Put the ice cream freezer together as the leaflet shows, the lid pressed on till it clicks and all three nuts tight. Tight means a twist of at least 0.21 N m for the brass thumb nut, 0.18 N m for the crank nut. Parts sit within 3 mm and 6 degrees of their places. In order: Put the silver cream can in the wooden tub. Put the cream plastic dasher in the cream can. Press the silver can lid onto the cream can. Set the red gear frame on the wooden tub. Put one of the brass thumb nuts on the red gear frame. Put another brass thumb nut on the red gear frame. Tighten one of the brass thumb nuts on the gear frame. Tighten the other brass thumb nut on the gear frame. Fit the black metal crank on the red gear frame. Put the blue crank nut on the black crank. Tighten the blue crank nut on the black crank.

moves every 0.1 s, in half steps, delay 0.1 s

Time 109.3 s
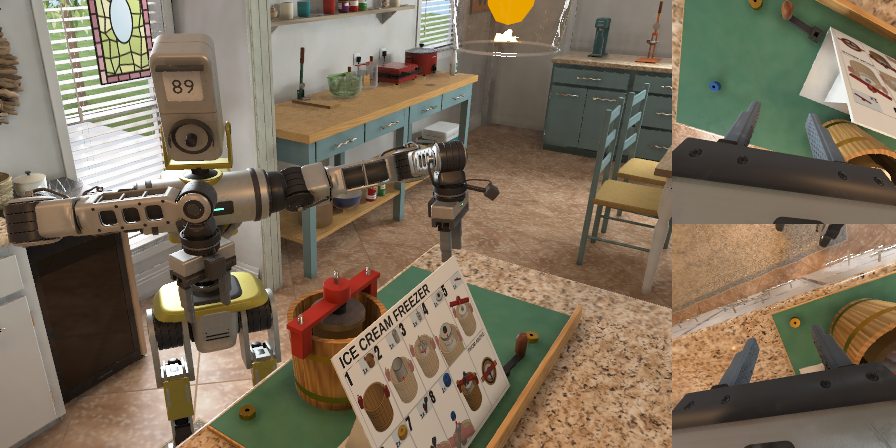C524 R440650479500600501566500575069e368604481 L563647531511599495454501411062e546619601

R521546484499488499500 L573534516498494494500
R522546486500486500497 L571536514496496493500
R521546487500486500500 L569538511496496493500
R519546488500488500497 L567542510498496494500
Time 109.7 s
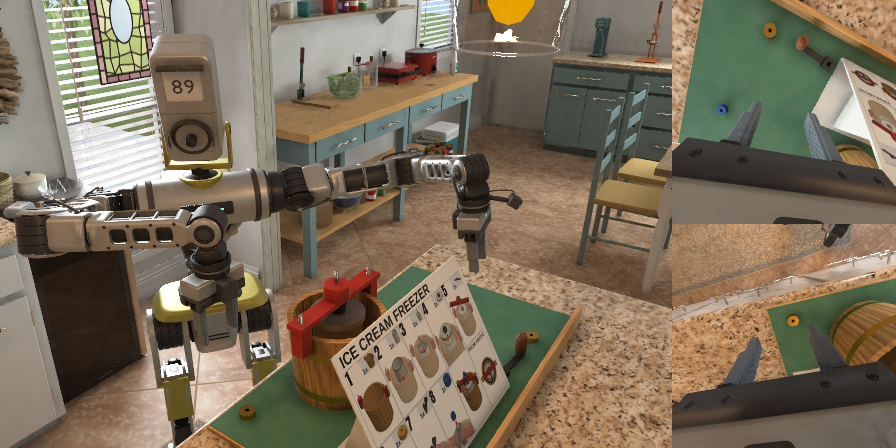C524 R444660476500600500558500581061e372609480 L578655535515599494457501410056e546623603

R519546488500488500500 L561548505498496494500
R519548488499488499500 L552554502497496497500
R518550490499490499500 L548560497497496497500
R517552493500492500500 L549564494497496497500
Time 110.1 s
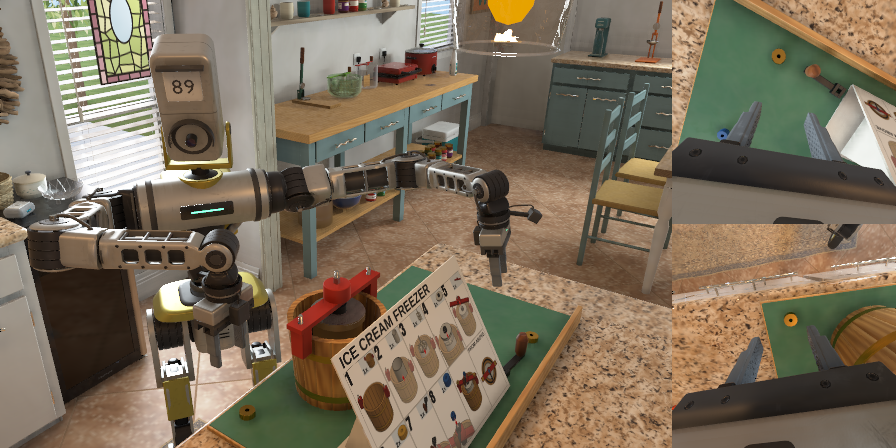C524 R448670473500600500550500586058e377614479 L592666537519598493460501408056e546623602

R516552494 L550566493497496497500
R514550495500500500503 L547564493496498496500
R511544498 L541556495498498494500
R510536502499500499495 L536544498e502488466
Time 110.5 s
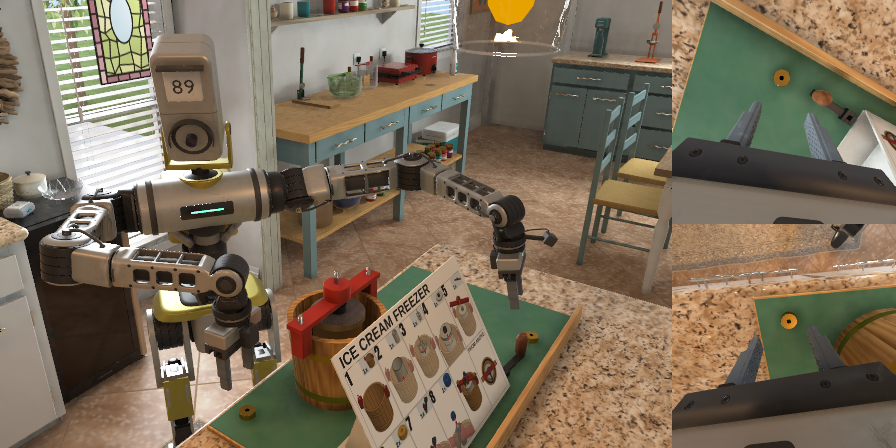C524 R452682472499600500547500588061e381621478 L603680535521597492462500407056e547622597

R505528503 L526532499499498499500
R501518501 L516522497
R499508501 L507512499
hold
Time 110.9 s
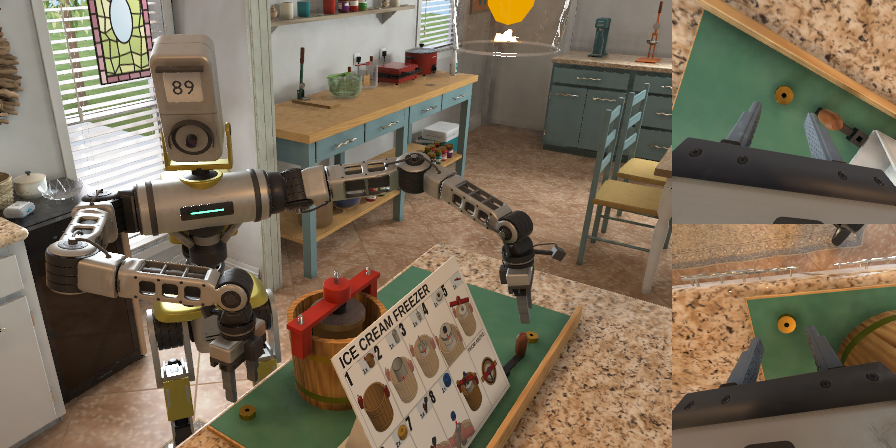C524 R453688472500600500547500588056e382624478 L608687535522597492463500407056e547620591

hold
R500500500 L499500499
hold
hold
hold
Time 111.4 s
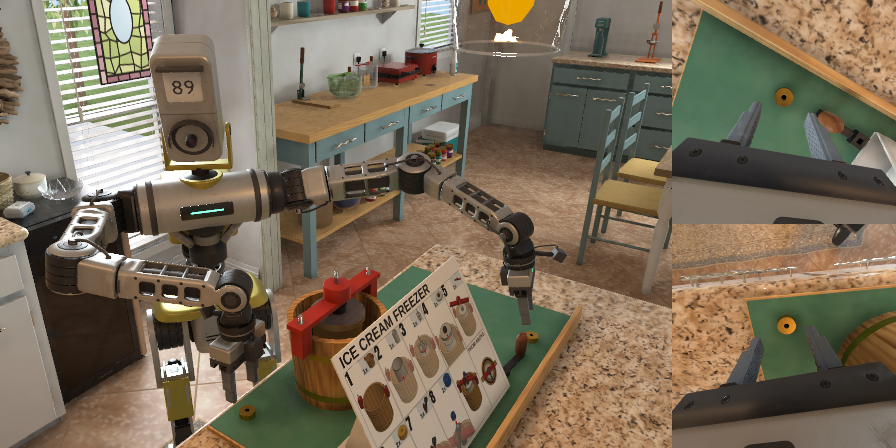C524 R453688472500600500547500588056e382624478 L609688535523597491463500407056e547620591

R501508501500500500503 L501508499500500500503e500496494
R503518500500500500497 L504518499500500500496
R506530500 L507528499e500494482
R507536499500500500497 L507536499500500500497
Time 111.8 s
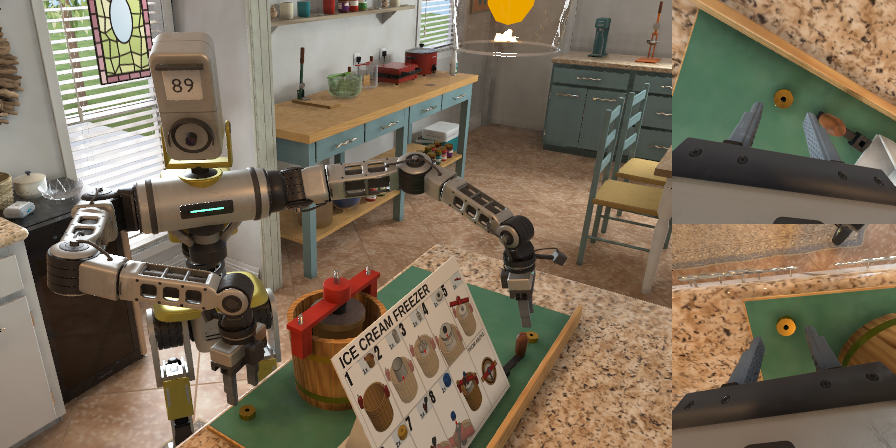C524 R453691472500600500547500588053e382625478 L609691535523597491463500407052e547620589

R507538499 L507536496e499498472
R507538499 L509536498
R503536500 L510530496
R500528500500500500497 L509528498500500500497
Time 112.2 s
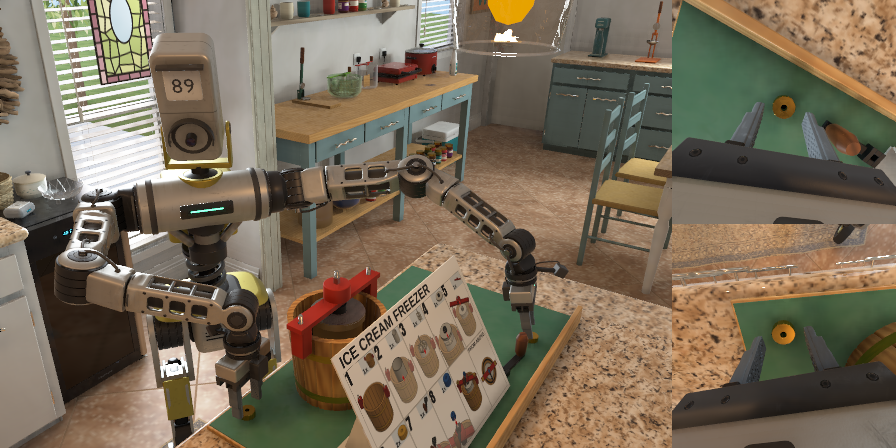C524 R455699472500600500547500588051e385629479 L611699534523597491463500407050e547620584

R500522500500500500507 L506522498
R500514500 L501514499
R500508500 L501504499
hold
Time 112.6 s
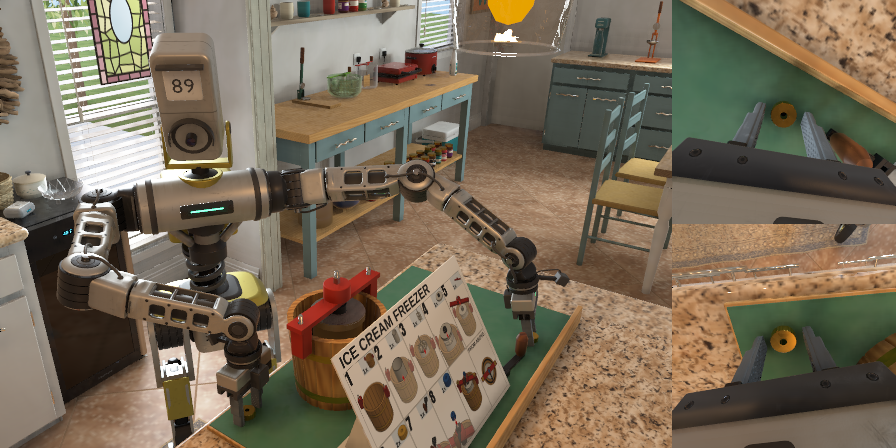C524 R455704472500600500547500588048e385632479 L612703534523597491463500407047e547621579

hold
R500498500500500500460 L500500500500500500460
R500498500500500500460 L500500500500500500460
R500500500500500500460 L500500500500500500463
